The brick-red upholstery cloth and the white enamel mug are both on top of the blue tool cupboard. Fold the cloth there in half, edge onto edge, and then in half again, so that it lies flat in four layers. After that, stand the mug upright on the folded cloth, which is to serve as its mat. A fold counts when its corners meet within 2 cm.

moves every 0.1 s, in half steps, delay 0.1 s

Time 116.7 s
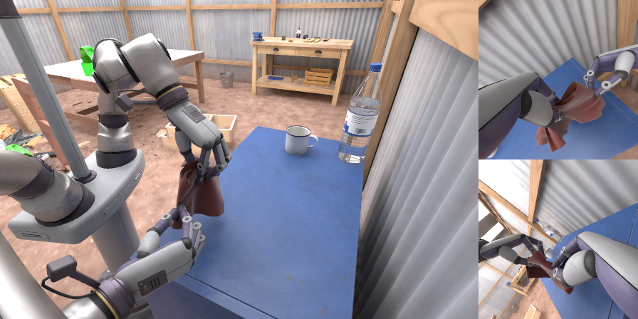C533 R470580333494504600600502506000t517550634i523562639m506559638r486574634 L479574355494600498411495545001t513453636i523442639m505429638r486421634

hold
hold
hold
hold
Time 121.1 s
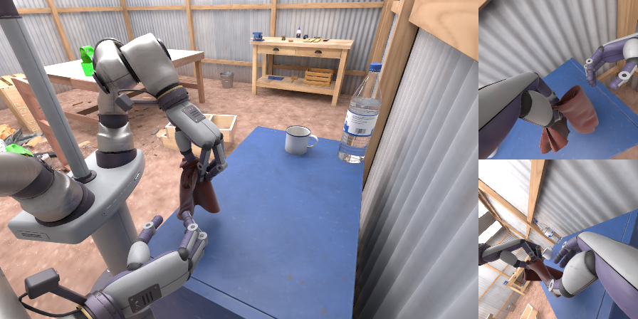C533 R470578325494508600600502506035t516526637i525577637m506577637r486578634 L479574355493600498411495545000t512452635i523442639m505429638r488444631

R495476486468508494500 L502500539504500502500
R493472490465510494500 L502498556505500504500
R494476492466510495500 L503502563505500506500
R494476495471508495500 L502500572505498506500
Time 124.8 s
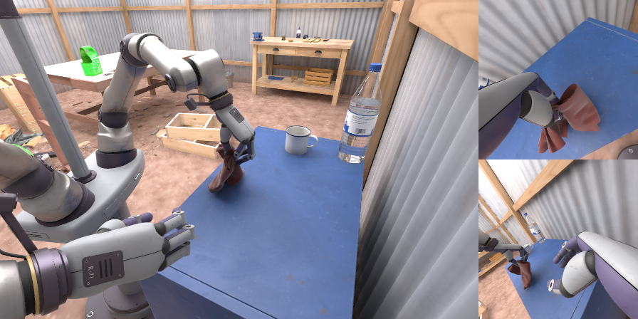C533 R468570321507548588600495495035t516526637i525577637m505577637r486578634 L497590392481598509412479543000t512451635i523442639m506429638r488444631

L549540475500500497500
L546538475500500497500
L541534479
L537528482499500498500
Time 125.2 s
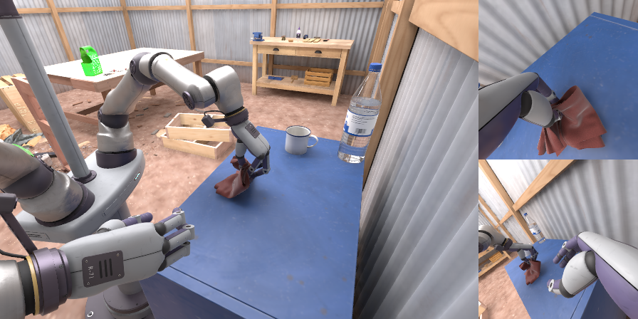C533 R468570321507548588600495495035t516526637i525577637m505577637r486578634 L507599387482598509412480543000t512451635i523442639m505429638r488444631

L528520487
L522516489499500498500
L512508493
hold
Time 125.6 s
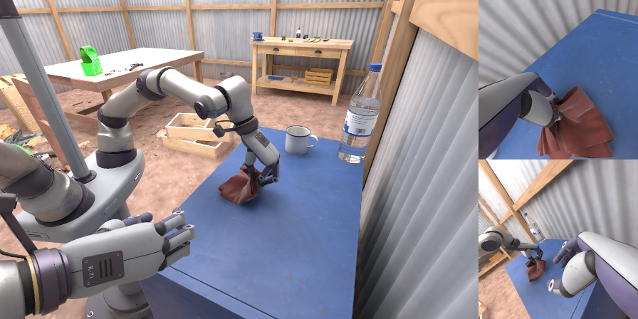C533 R468570321507548588600495495035t516526637i525577637m505577637r486578634 L513603384482598508412481543000t511451635i523442639m505429638r488444631

L500500500
hold
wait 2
L493488508500502500500
L489476516500504500500
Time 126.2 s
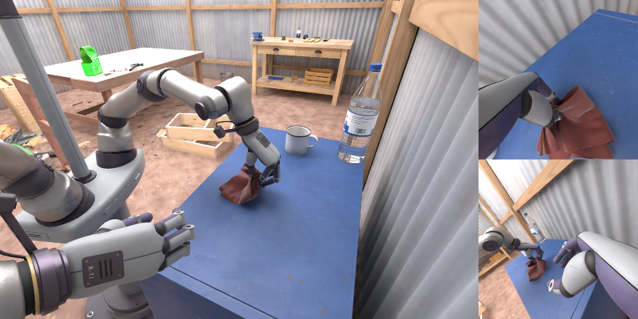C533 R468570321507548588600495495035t516526637i525577637m505577637r486578634 L513603384483598508412481543000t511451635i523442639m505429638r488444631

L484462522500506500500
L479456529500508500500
L474448535500510500500
L473448538500512500500
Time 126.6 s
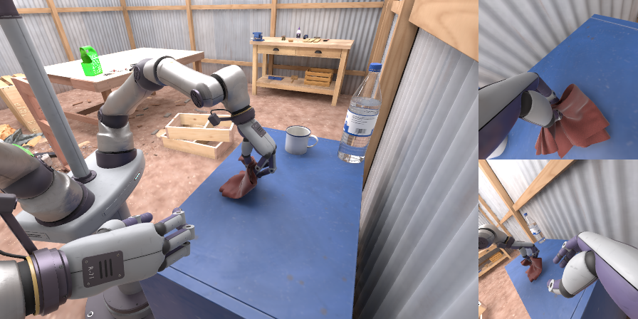C533 R468570321507548588600495495035t516526637i525577637m505577637r486578634 L509596389483598509414481547000t512451635i523442639m506429638r488444631

L470448540500514500500
L469450541500516500500
L469452541500516500500
L470454543500514500500
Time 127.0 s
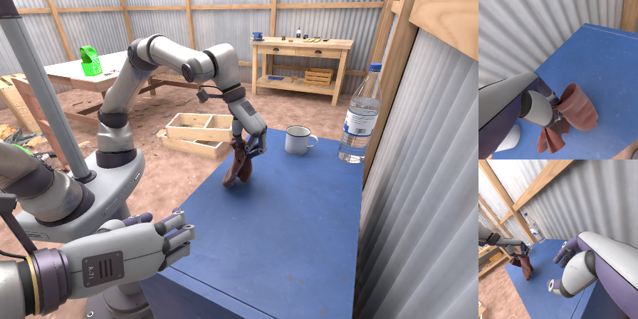C533 R468570321507548588600495495035t516526637i525577637m506577637r486578634 L503585397485598511419482556000t511451635i523442639m506429638r488444631

L471460542500512500500
L475466534498512501500
L481474524498510501500
L486480518500506500500
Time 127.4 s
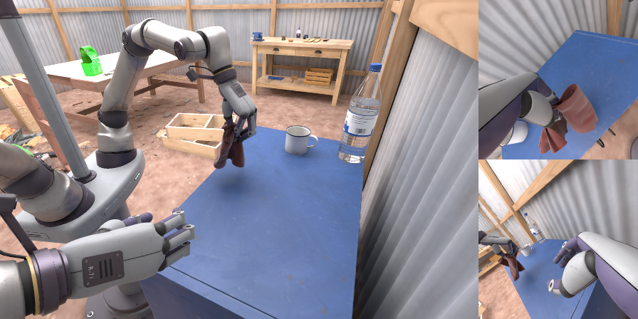C533 R468570321507548588600495495035t516526637i525577637m505577637r486578634 L497576406487598511425483564000t511451635i523442639m506429638r488444631

L493488510
hold
hold
hold
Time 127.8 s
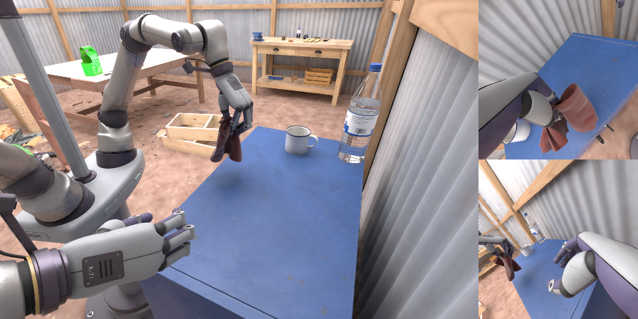C533 R468570321507548588600495495035t516526637i525577637m506577637r486578634 L495573408487598512427483566000t511451635i523442639m506429638r488444631

hold
hold
hold
hold
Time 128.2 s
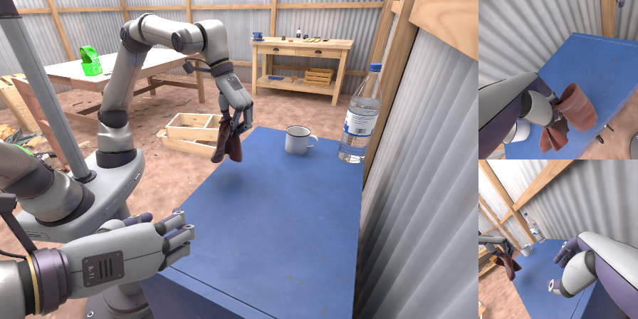C533 R468570321507548588600495495035t516526637i525577637m506577637r486578634 L495573408487598512426483566000t511451635i523442639m506429638r488444631

hold
hold
hold
hold
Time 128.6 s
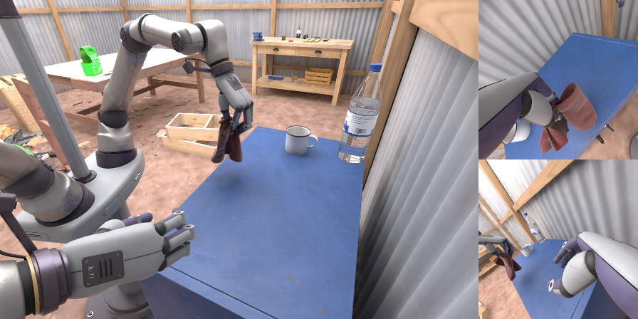C533 R468570321507548588600495495035t516526637i525577637m506577637r486578634 L495573408487598512426483565000t511451635i523442639m506429638r488444631

hold
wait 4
Lr499490503
Lr499492501
Lr499492501
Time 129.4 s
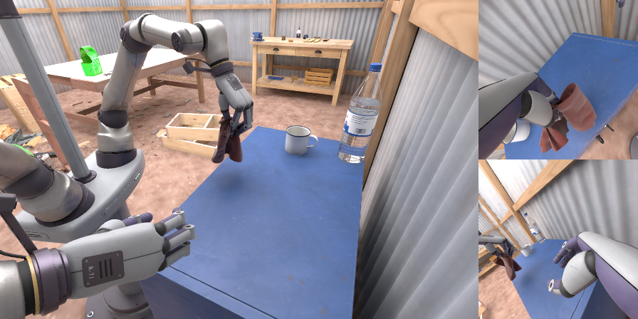C533 R468570321507548588600495495035t516526637i525577637m505577637r486578634 L495573408487598512426483565000t511451635i523442639m506429638r488442632

Lr499492500
Lr499491501
Lr499493501
hold
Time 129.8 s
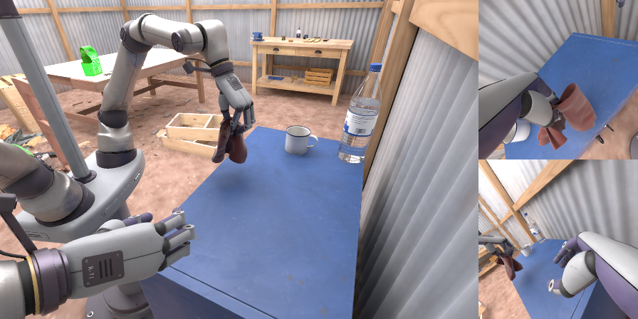C533 R468570321507548588600495495035t516526637i525577637m506577637r486578634 L495573408487598512426483565000t511451635i523442639m505429638r486430633

hold
Lr500499500
hold
hold
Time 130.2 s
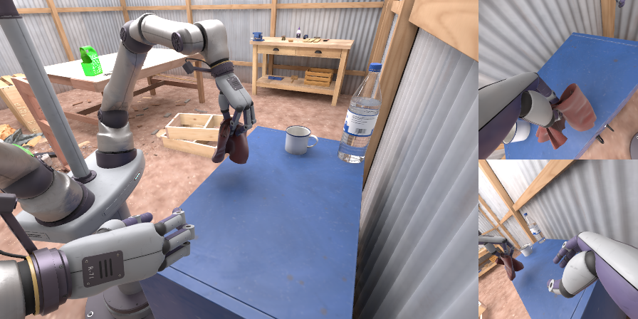C533 R468570321507548588600495495035t516526637i525577637m506577637r486578634 L495573408487598512426483565000t511451635i523442639m505429638r486426634

hold
hold
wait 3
L502510499
L503520498
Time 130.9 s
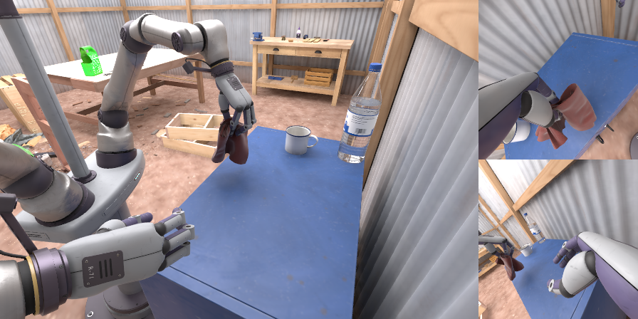C533 R468570321507548588600495495035t516526637i525577637m506577637r486578634 L495573408487598512426483566000t511451635i523442639m505429638r486426634

L510530493
L516532488
L521534481
L526528478
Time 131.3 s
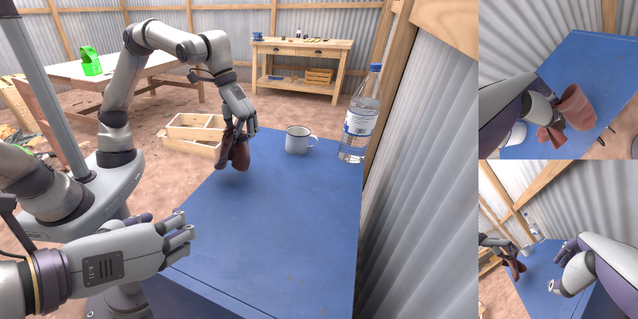C533 R468570321507548588600495495035t516526637i525577637m506577637r486578634 L498580406487598512427482565000t511451635i523442639m506429638r486426634

L527530477
L524528479
L520522483
L514514489
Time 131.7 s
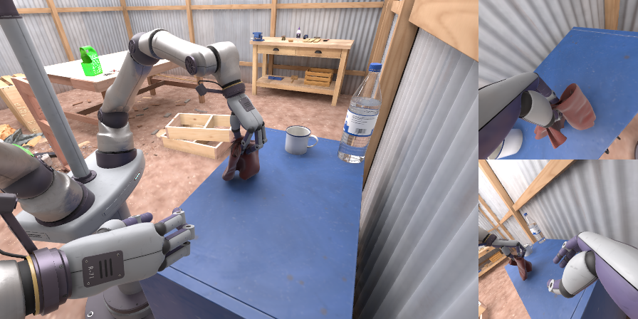C533 R468570321507548588600495495035t516526637i525577637m505577637r486578634 L503586402487598512427482566000t511451635i523442639m505429638r486426634

hold
L502502499
L500500500
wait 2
L505504496
L511510492
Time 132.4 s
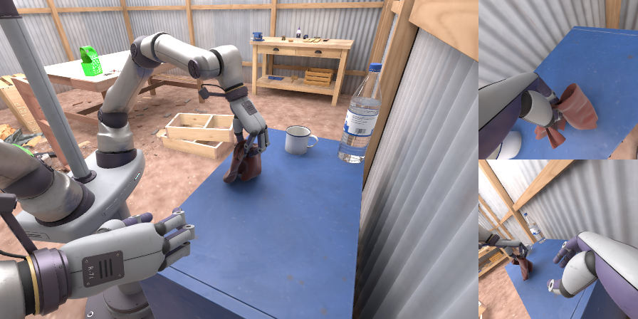C533 R468570321507548588600495495035t516526637i525577637m505577637r486578634 L505587401487598512427483566000t511451635i523442639m505429638r486426634

L518520487
L521524481
L524526479
L523524480
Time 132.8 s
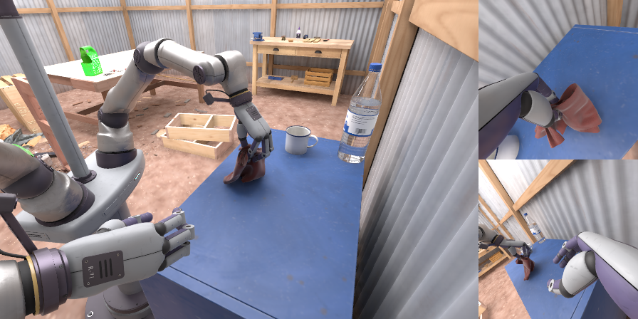C533 R468570321507548588600495495035t516526637i525577637m506577637r486578634 L508591398487598512426482565000t511451635i523442639m505429638r486426634

L518520487
L510514490
hold
hold
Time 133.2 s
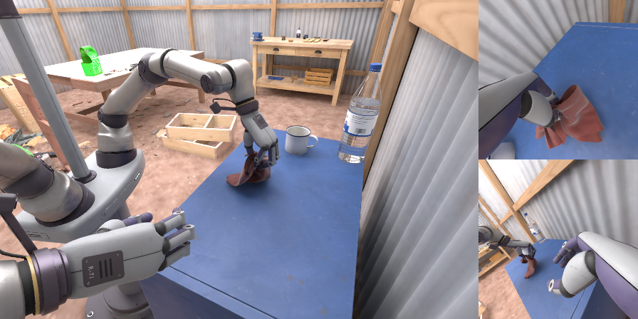C533 R468570321507548588600495495035t516526637i525577637m506577637r486578634 L512595395487598512426482565000t511451635i523442639m506429638r486426634

L500500500
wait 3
Ri500501501
Rt517506500i501513501m500505502r500501500
Rt543526492i503534498m500529505r499513502
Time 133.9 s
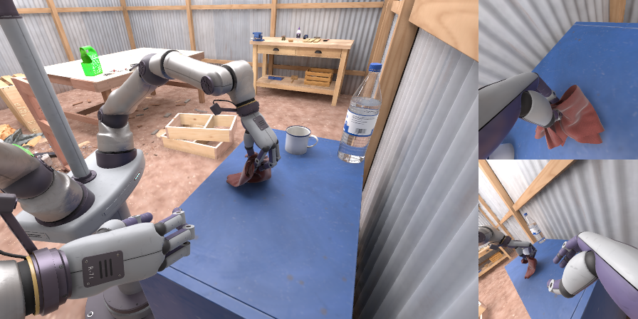C533 R468570321507548588600495495035t516526637i525577638m506577637r486578634 L512595395487598512426483565000t511451635i523442639m506429638r486426634

Rt554548475i506563482m500557499r497538500
Rt538564458i507561473m500571482r494567483
Rt502565451i504539476m500554476r494564473
Rt484544467i502516486r496535480
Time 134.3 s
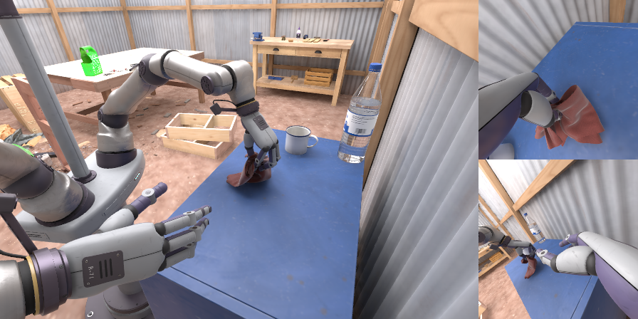C533 R468570321507548588600495495049t576571614i531639624m505634637r482618634 L512595395487598512426483565000t511451635i523442639m505429638r486426634

Rt489518486i501508492m500512490r499512490
Rt495502500i500501500m500499501r500503496
Rt496491512i499488511m500453523r502478515
Rt488483518i498480517m500391509r508418521
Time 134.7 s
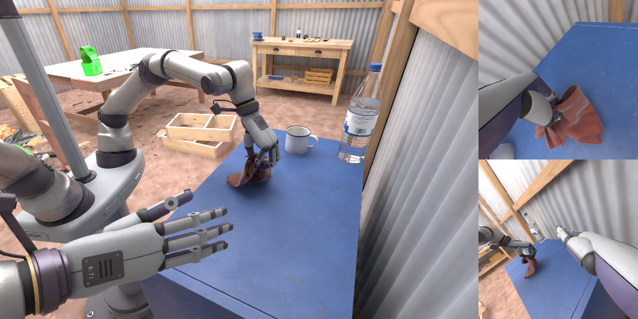C533 R468570321507548588600495495031t564612583i533656609m505663618r478655612 L512595395487598512426483565000t511451635i523442639m505429638r486426634

Rt479478517i497476518m500380466r510381484
Rt479483509i498480512m500419444r508401449
Rr503453452
Rt493497500i499494503m500494485r500488472
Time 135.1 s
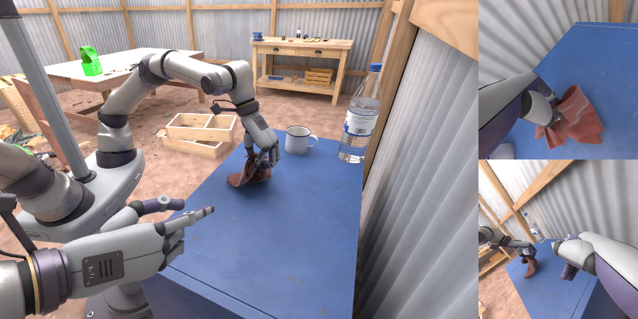C533 R468570321507548588600495495000t542591603i530630630m505534603r489536607 L512595395487598512426483565000t511451635i523442639m506429638r486426634

Rt498497501m500498493r500498488
R502502503r500499493
R509510516494496499500
R517518530488492497500m500500499
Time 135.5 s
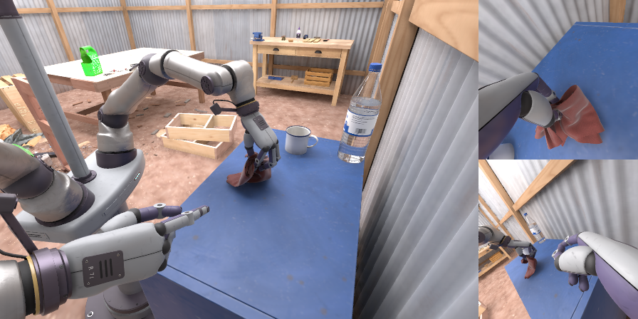C533 R468570321507548588600495495000t536587604i529624633m506527584r489525578 L512595395487598512426483565000t511451635i523442639m506429638r486426634

R525528543481488494500
R531534554477484493500
R536538563473482491500
R536542568472480489500
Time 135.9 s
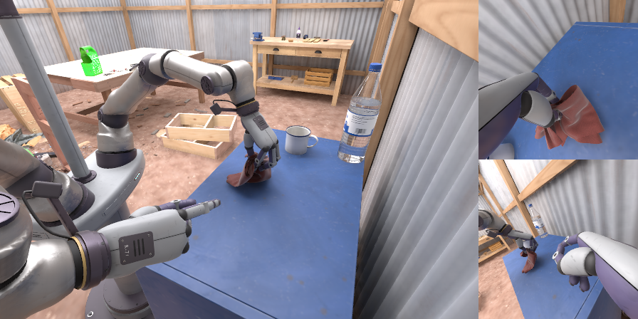C533 R473576330501558581599491505000t536586604i529624633m505527583r489525577 L512595395487598512426482565000t511451635i523442639m505429638r486426634

R536542568472480489500
R534540567470480490500
R525534566470480490500
R516528564470480490500
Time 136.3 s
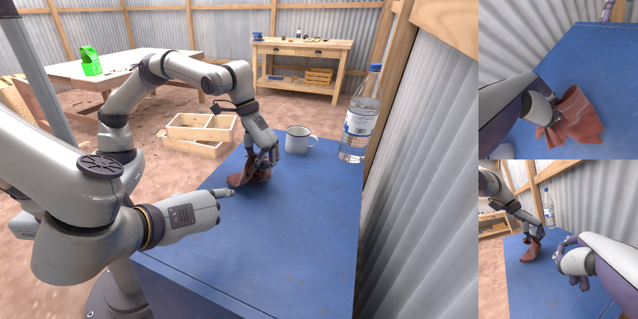C533 R480586344495574567596486523000t536586604i529624633m506527583r489525577 L512595395487598512426482565000t511451635i523442639m506429638r486426634

R505520556472482489500
R498514554472480489500
R494512552470480490500
R494512552470480490500
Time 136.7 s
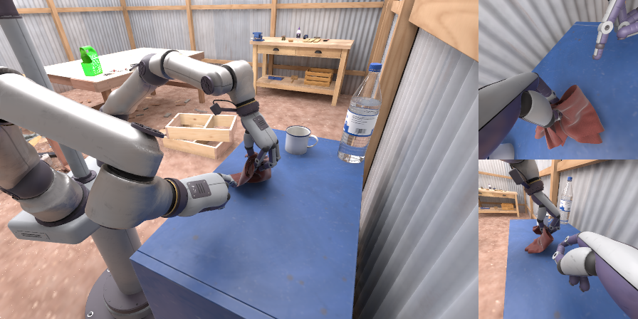C533 R482591356493587548591485540000t536586604i529624633m505527583r489525577 L512595395487598512426482565000t511451635i523442639m506429638r486426634

R493512553470480490500
R493512553472480489500
R493514553472480489500
R491514552470480490500
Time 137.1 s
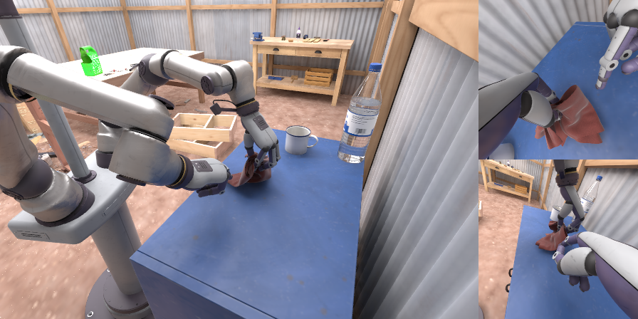C533 R480595367495596527582489556000t536586604i529624633m506527583r489525577 L512595395487598512426482565000t511451635i523442639m506429638r486426634

R493512548470480490500
R499512541473482491500
R507518545482488493500
R511524552492494496500
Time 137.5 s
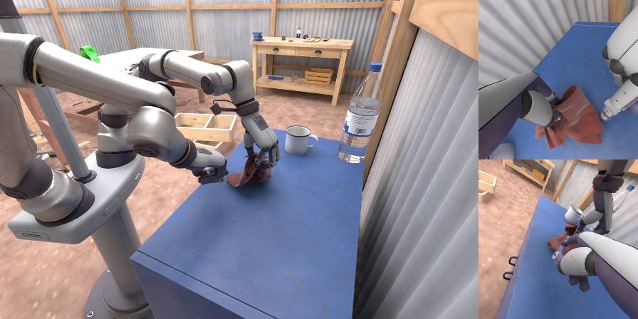C533 R479598376500600505573497569000t536586604i529624633m506527583r489525577 L512595395487598512426482565000t511451635i523442639m505429638r486426634

R517528545
R518522534
R512514519
hold
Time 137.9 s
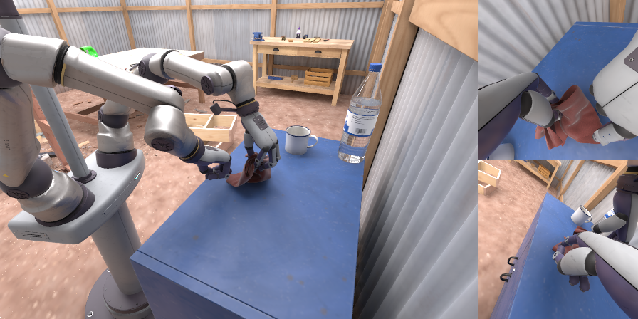C533 R483603385501600501571499571000t536586604i529624633m506527583r489525577 L512595395487598512426482565000t511451635i523442639m506429638r486426634

R500500500
hold
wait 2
R500502500
R501512502
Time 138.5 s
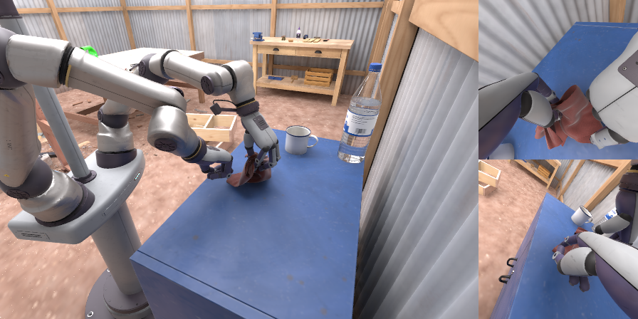C533 R483603386501600501571498571000t536586604i529624633m505527583r489525577 L512595395487598512426483565000t511451635i523442639m505429638r486426634

R502524503
R501524502
R500516500
R500510500
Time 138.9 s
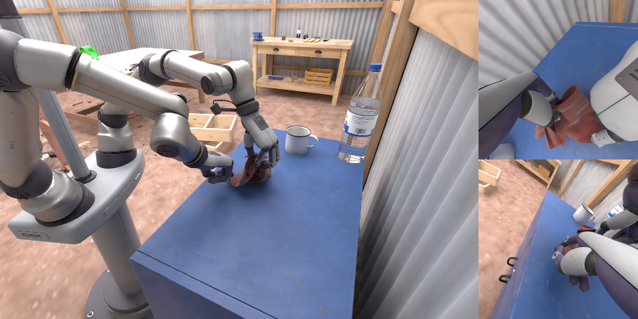C533 R483608386501600501571498571000t536586604i529624633m506527583r489525577 L512595395487598512426483565000t511451635i523442639m506429638r486426634

R500508500
R500506500
hold
R500502500
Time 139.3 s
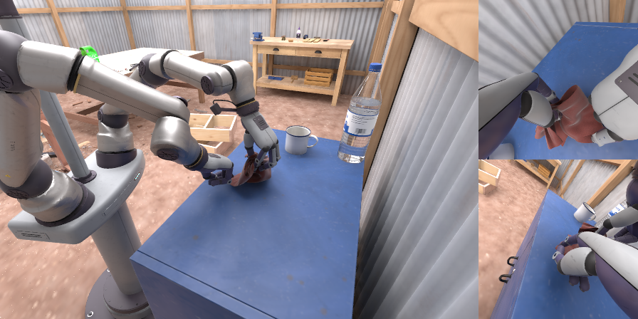C533 R483609386501600501571498571000t536586604i529624633m506527583r489525577 L512595395487598512426483565000t511451635i523442639m505429638r486426634

hold
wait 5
R499502496
R497504490
R497502482
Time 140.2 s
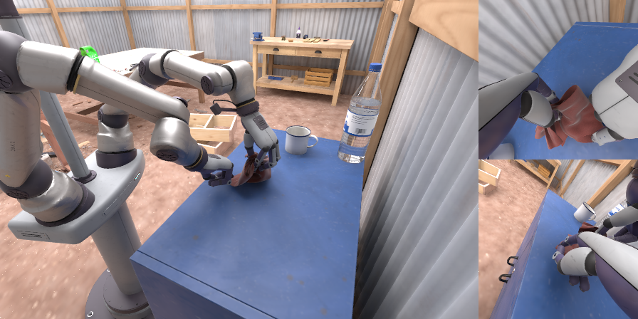C533 R483609386502600501571498571000t536586604i529625633m506527583r489525577 L512595395487598512426483565000t511451635i523442639m505429638r486426634

R496502475i500499500
R495502471
R496502468
R499502466498498501500i500498501
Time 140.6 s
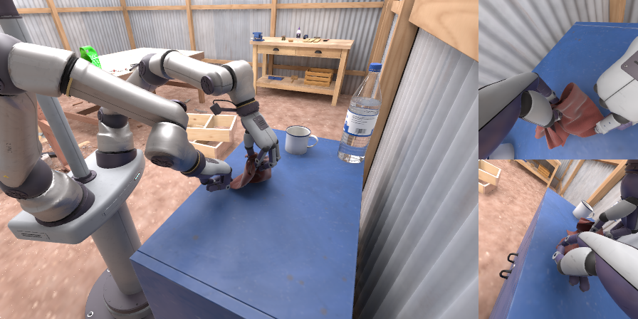C533 R482610380502600502571498571000t536586604i530626632m505527583r489525577 L512595395487598512426483565000t511451635i523442639m505429638r486426634

R499502466498492501500
R499502466500490500500i500497501
R500504470500492500500
R501504479498494501500i500497501
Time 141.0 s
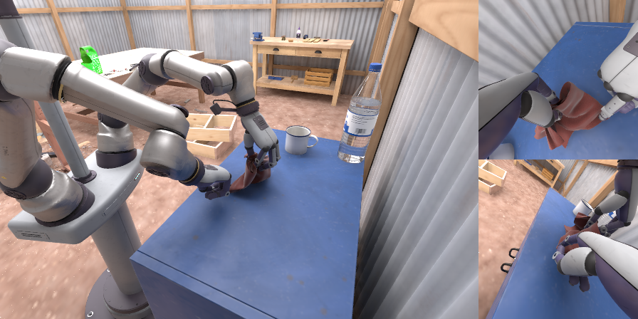C533 R482610373502600502567497574000t536586604i530625632m506527583r489525577 L512595395487598512426483565000t511451635i523442639m506429638r486426634

R501502484498494501500i500497502
R500502487
hold
Ri500496502
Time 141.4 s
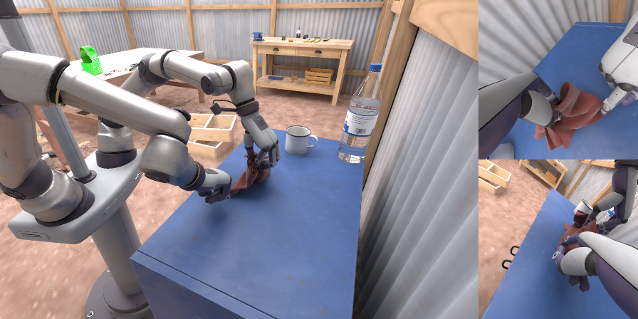C533 R483610370502600502564497576000t536586604i530626632m506527583r489525577 L512595395487598512426483565000t511451635i523442639m506429638r486426634

Ri500495502
hold
R499504498 L503502498
R499504496 L505504494
R496504491 L508508491499502498500
R495504486i500495502 L512512486
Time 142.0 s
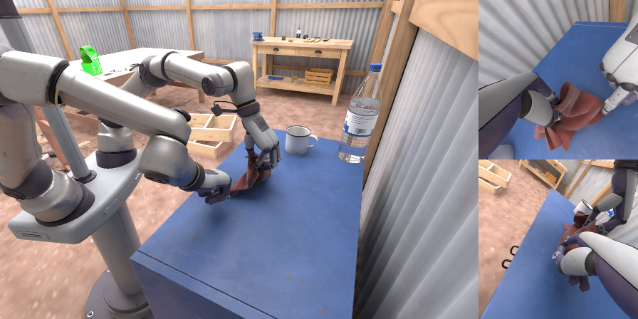C533 R483610369502600502564497576000t536586604i529625633m505527583r489525577 L512596394487598511427483566000t511451635i523442639m505429638r486426634

R494504485 L514518482499500498500
R494504485 L514518482498500497500
R492504483 L512516483498500497500
R492504483 L512518483496500495500
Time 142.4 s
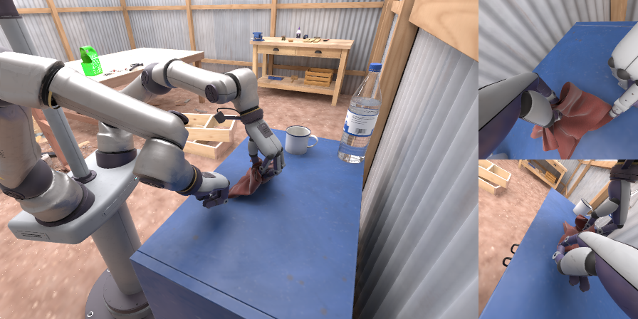C533 R481610366502600502565497576000t536586604i529625633m505527583r489525577 L515600390489599510427485566000t511451635i523442639m506429638r486426634

R494504485 L511518484
R496502491 L508510491498500497500
R498502494i499494502 L505506494
hold
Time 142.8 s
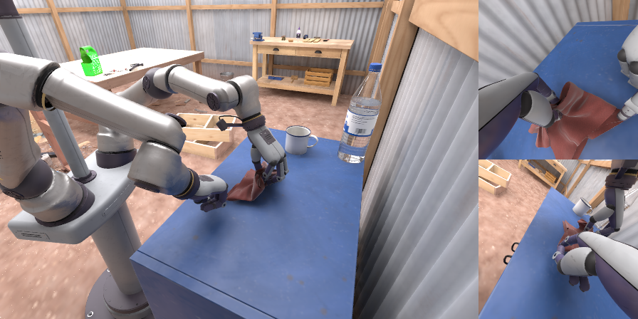C533 R481610363502600502565497576000t536586604i529625633m505527583r489525577 L517603387491599508426488567000t511451635i523442639m505429638r486426634

L502502499
R497504500
hold
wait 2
Li501494502m500492500r499490501
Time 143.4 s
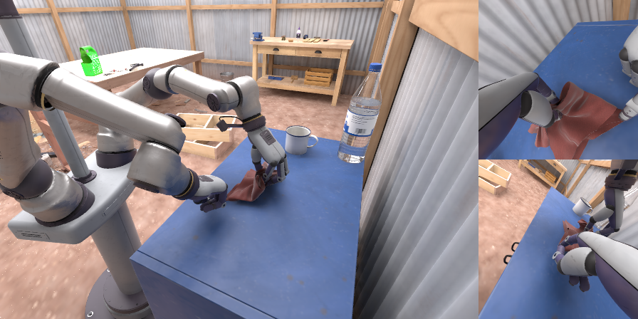C533 R480610363502600502565497576000t536586604i529624633m505527583r489525577 L517603387491599508426488567000t511451635i523442639m506429638r486426634

Lm500489502r499486502
Lt510474486i501494501m500487502r499486502
Li501494501m500487502r499486501
Li501494501m500488501r499486500
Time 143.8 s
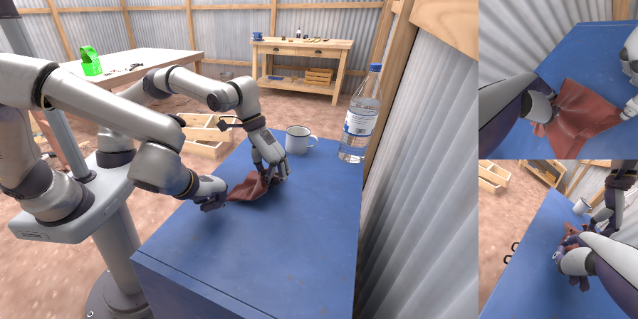C533 R480610363502600502565497576000t536586604i529624633m506527583r489525577 L517603387491599508426488567000t513438630i524428642m505416640r485411636

Li501494501m500489500r499487499
Li501494500m500490499r499488498
Li501494500m500490499r499491498
Li501494500m500490498
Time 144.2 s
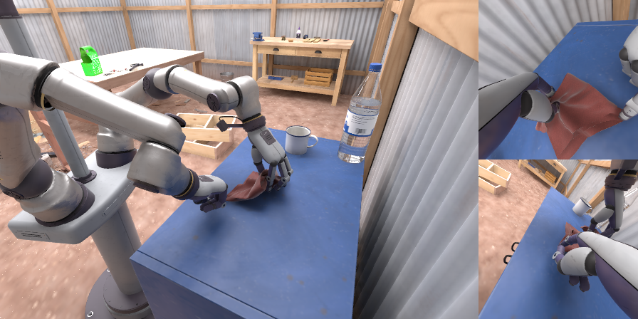C533 R480610363502600502565497576000t536586604i529624633m506527583r489525577 L517603387491599508426488567007t517432626i525416643m506401640r483394635

Li501494499m500492498
Li501494500
Ri500496502 Li501494500
Li501494499m500499500
